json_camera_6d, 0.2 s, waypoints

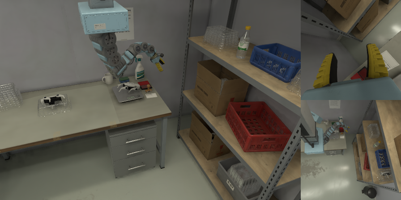R 109 -297 1849, 55 59 59, -18 78 -60, 74. Base. Camera 1043, 0 -83 -56
{"arm": {"position": [0.109, -0.297, 1.849], "rotation": [0.814, -0.225, -0.536, -0.184, 0.775, -0.604], "gripper": 0.074}, "base": [0.000, 0.000, 0.000]}

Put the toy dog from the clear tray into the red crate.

{"arm": {"position": [0.065, -0.310, 1.876], "rotation": [0.860, -0.185, -0.475, -0.148, 0.801, -0.580], "gripper": 0.073}, "base": [0.000, 0.000, 0.000]}
